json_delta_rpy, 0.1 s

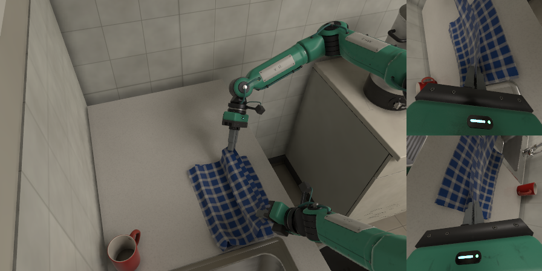R 512 -481 91, 34 61 -71, 66 38 64, 3. L 522 -210 92, 34 -62 -71, -65 39 -65, 3. Camera 835 175 973, -21 -63 -75, -95 31 1

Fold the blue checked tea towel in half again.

{"right": {"position": {"x": -7.1, "y": 0.6, "z": -8.4}, "rotation": {"roll": -1.7, "pitch": -2.0, "yaw": 1.0}, "grip": 0.00}, "left": {"position": {"x": -6.9, "y": 0.4, "z": -8.4}, "rotation": {"roll": 1.9, "pitch": -1.8, "yaw": -1.3}, "grip": 0.04}}
